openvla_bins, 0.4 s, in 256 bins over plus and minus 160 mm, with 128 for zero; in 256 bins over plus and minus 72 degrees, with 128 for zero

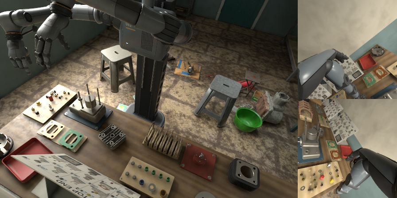R -607 -157 886, -9 68 72, 28 71 -64, 58, tips 17 -6 123, 28 93 125, 6 44 75, -13 40 67. L -337 -161 632, -9 69 72, 43 -63 65, 96, tips 17 13 122, 29 -106 123, 6 -107 125, -18 -107 121. Base. Camera 832, 9 -69 -72

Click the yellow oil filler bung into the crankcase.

113 179 165 128 128 129 83 128 141 128 127 116 128 128 128 128 128 128 128 128 128 128 128 128 128 255 128 128 128 128 128 128 128 128 128 128 128 128 128 128 128
